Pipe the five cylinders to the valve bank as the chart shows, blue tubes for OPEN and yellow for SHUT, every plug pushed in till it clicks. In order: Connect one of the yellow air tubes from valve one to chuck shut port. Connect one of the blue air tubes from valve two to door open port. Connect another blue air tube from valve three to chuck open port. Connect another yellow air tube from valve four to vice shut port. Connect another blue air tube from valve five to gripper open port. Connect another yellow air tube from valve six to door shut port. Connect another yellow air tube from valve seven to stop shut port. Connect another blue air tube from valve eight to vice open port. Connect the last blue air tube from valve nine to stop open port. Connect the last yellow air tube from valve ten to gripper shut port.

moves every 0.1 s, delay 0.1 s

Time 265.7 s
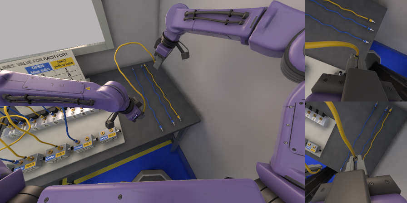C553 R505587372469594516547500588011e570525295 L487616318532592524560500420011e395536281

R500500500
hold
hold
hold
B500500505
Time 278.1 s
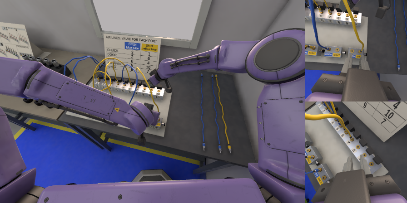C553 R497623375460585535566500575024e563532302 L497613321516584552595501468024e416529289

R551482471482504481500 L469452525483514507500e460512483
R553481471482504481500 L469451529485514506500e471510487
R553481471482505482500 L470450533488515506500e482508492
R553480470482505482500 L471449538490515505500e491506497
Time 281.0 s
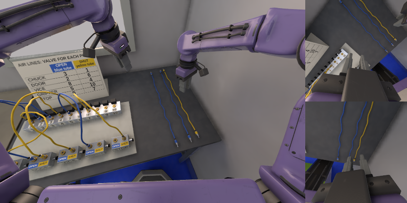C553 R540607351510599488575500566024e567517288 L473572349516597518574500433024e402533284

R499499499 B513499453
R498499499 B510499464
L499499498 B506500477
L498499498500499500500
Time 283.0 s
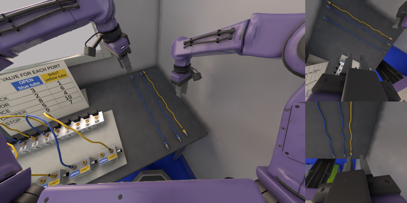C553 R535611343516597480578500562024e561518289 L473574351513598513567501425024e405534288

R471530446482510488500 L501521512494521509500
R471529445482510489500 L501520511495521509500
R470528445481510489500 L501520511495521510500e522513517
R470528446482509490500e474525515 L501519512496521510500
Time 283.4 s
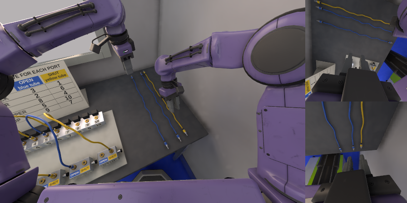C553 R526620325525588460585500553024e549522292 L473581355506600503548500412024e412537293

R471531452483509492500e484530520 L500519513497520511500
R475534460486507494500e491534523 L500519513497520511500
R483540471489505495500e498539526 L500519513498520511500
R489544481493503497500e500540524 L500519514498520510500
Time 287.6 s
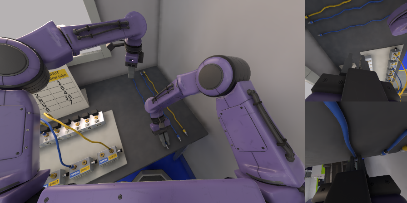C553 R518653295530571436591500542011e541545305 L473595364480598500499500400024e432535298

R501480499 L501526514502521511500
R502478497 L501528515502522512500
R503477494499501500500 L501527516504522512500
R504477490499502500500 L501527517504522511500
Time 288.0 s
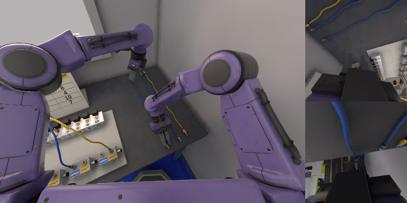C553 R518648294529571436591500542011e542541303 L473602368470595506479500402024e436540301

R506476486499504500500 L501527518505522511500
R507476484499504499500 L502528518506523511500e503516507
R508476482498505499500 L502528518507523511500
R508477480498505499500 L503527518507523510500
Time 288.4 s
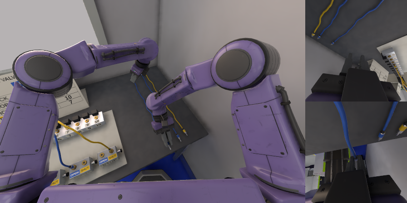C553 R520641291527571435592500539011e546534300 L473611374461590519456500410024e439544303

R509477479498505500500 L503527518507522509500
R509476479498505500500 L503527518508522509500
R509476479498505499500e519481487 L504527517509523508500
R509475480498505499500 L505527518510523508500
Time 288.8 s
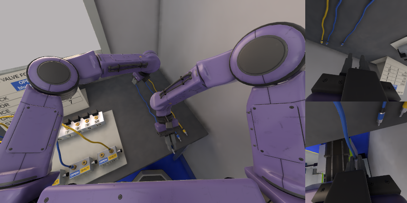C553 R523633284524570432594500534011e551526296 L474620380458584535435499424024e440549305

R509476480498504499500 L505528518510523507500
R509477480498505499500 L506529518510521506500e496515504
R509478481498504500500 L505534513508518505500e496519505
R508480483498504500500 L504539509506513503500
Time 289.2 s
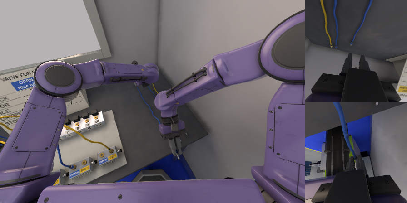C553 R526625278521568430596500529011e557520291 L476629386462576554418500443024e439553306

R506485487499503500500 L502540505504508502500
R504490491 L501536502
R503495495 L500524501
hold
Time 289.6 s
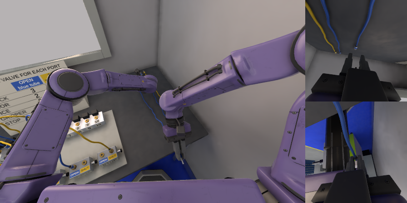C553 R528620273518567428597500525011e561516287 L477641388466571562412500453024e440560308

hold
hold
hold
L498503504
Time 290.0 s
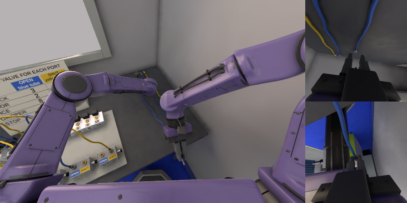C553 R528619273518567428597500525011e562516286 L477645388467571562412500453024e441561308

L496507510
L491512517
L488516523
L488517523
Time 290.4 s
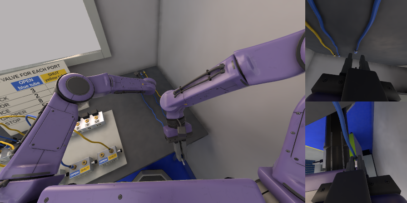C553 R528619273518567428597500525011e562516286 L475647392467571562412500453024e441563308

L490516520e502523501
L492513515
L494510510
L496507505
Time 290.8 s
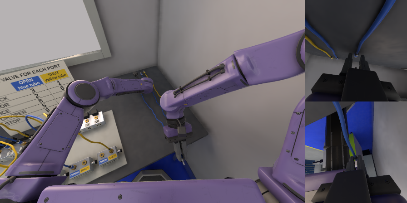C553 R528619273518567428597500525011e562516286 L471652398467571562412500453024e442571309

L499505502
hold
hold
hold
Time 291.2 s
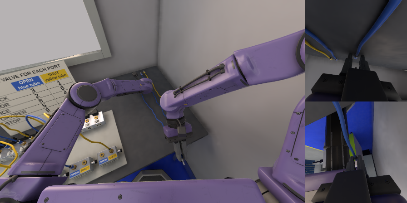C553 R528619273518567428597500525011e562516287 L471654399467571562412500453024e443573309

L500501500500500500476
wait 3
L500500500
R499500502 L500496499
R498501504 L501488498
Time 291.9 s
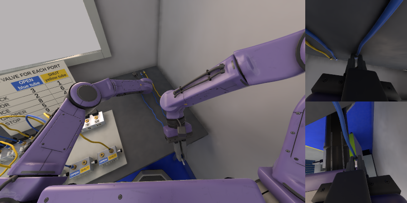C553 R528619273518567428597500525011e562516287 L471654399467571562412500453011e443573309

R498501510502500500500 L499476495498499499500
R498501517504500501500 L497466490497496498500
R498499527509500502500 L491458481493492496500
R499497536514499504500 L486454471490488494500e474462495
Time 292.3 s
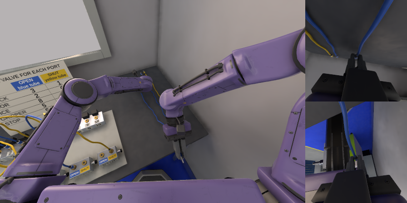C553 R528620275518568429597500525011e561516287 L471648398467572561412500452011e441568308

R500495543518499505500 L480452465488485493500e468462492
R502493547520498505500 L478452461487483491500e466463489
R501493549521498505500 L477452459487482490500e466464486
R501492550521498505500 L477452458486482489500e467465484
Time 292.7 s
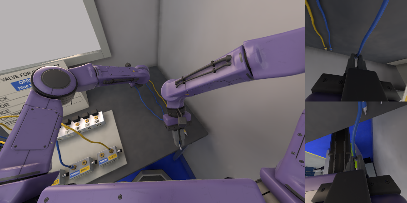C553 R528618288515580442597501526011e563513283 L465633388465580548420501440011e431555306

R501492550521498505500 L479453459487482489500e469468482
R502491549520499505500 L482454461487482489500e472471481
R504491549519498505500 L485456464488482488500
R505490548519498506500 L488457467489482487500
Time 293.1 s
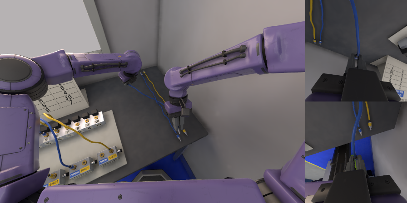C553 R528616304511592462596500528011e565511279 L459618375468590530434501425011e421544300

R506490548518498505500 L490459470490481487500
R506489548518499505500 L493460473490481487500
R507490548517499505500 L495461476491481486500
R508489548517499505500 L497462478492482486500
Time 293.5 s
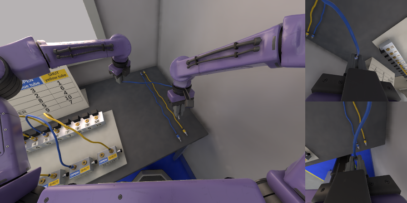C553 R529613320505598481596500530011e568510277 L455605365477596514450501413011e414537294

R509490547517498505500e513502500 L498462479493482485500e483489484
R508489547517499505500 L498462480494482485500
R508489546517499505500 L498462480495481485500
R507489546517499505500 L499462481496481485500
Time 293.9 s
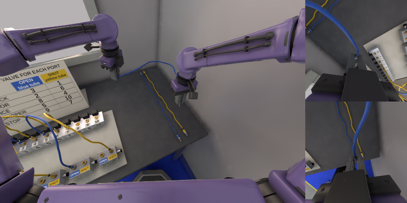C553 R532610333500600497595501531011e572510277 L454594358489599505466501406011e409532289

R507489546517498505500 L500461481496481484500
R508489545516498505500 L500462481497482484500
R507491539514499505500 L500467484498485487500
R505493530511499504500 L500475488498488490500
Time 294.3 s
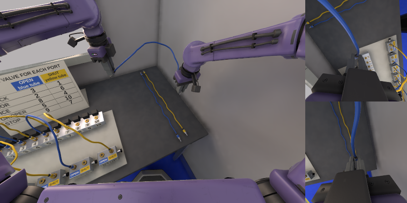C553 R534606350494598517594500533011e574511278 L454580352508600500489501401011e403529282

R502496518 L500485493499493494500
R501498509
hold
hold
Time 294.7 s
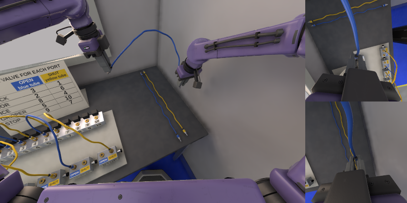C553 R535604358490596526594501534011e576512279 L454574349516599500500500400011e400527278

hold
hold
hold
hold
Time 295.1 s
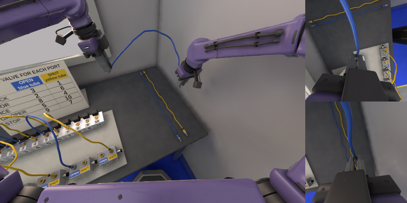C553 R535604358490596526594501534011e576512279 L454574349517599500500500400011e400527278

hold
hold
B499500504
B496500512
B493500525
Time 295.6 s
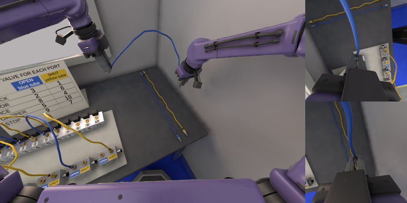C553 R535604358490596526594501534011e576512279 L454574349517599500500500400011e400527277

R498499499 L499499498500500499500 B490500537
L497499497 B486499549
B483499558
R498499499 B481499567
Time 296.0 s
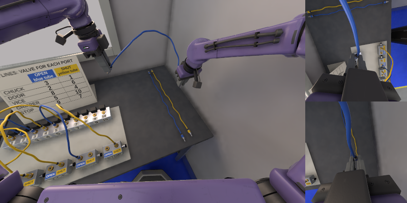C553 R535605358490596526594501534011e575512279 L454574348517599500500500400011e400527277

B479499573
L500499499 B477498579
B476498583
R499499499 B475498585
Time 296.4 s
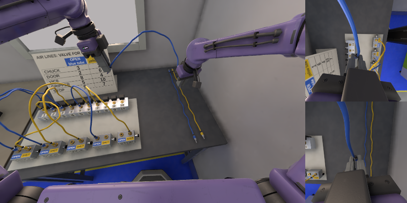C553 R535605358490596526594501534011e575512279 L454574348518598500500500400011e400528277

B475498584
B476498583
B477498579
B479498573
